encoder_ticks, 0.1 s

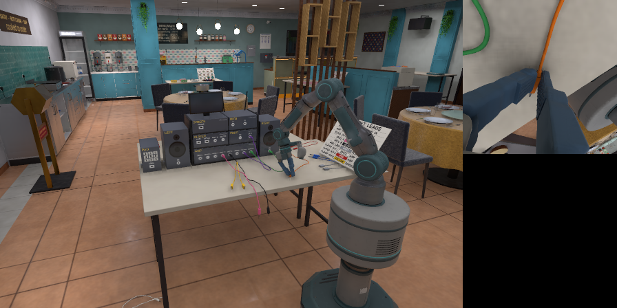R joints -34 32 111 1 60 -104, 370 236 813, -33 -20 -92, -61 -70 37, 7. Torso joints 65. Base. Camera -1006 892 1511, 91 -20 -36, -21 -98 -1
1659,2407,3308,2062,2731,860,7,65,0,0,2048

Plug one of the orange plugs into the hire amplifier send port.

1645,2402,3322,2092,2722,892,8,65,0,0,2048
